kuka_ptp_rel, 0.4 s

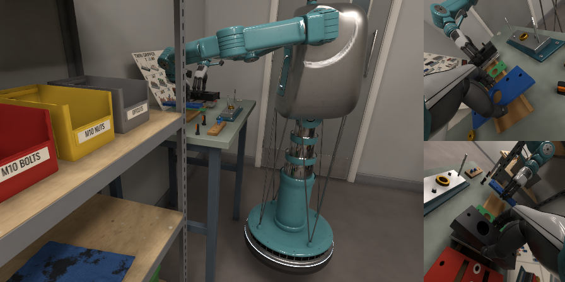R joints 63 37 -62 85 85 -63 -37, 523 -134 926, 1 -1 -100, 28 96 0, 51, tips 16 14 125, 24 79 125, 7 79 126. L joints 85 21 -96 52 126 -65 -80, 558 101 921, 0 0 -100, 14 99 0, 51, tips 15 -14 124, 21 -79 125, 4 -80 125. Torso joints 342. Base. Camera 286 1223 1210, 11 -92 -37, -99 -13 3

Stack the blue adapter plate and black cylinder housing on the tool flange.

R: PTP_REL {A1 0.06, A2 0.05, A3 0.03, A4 0.08, A5 0.03, A6 -0.06, A7 0.05}
R: GRIP(35.7)
L: PTP_REL {A1 5.63, A2 5.84, A3 -5.77, A4 17.56, A5 -2.79, A6 12.35, A7 18.82}
L: GRIP(36.0)
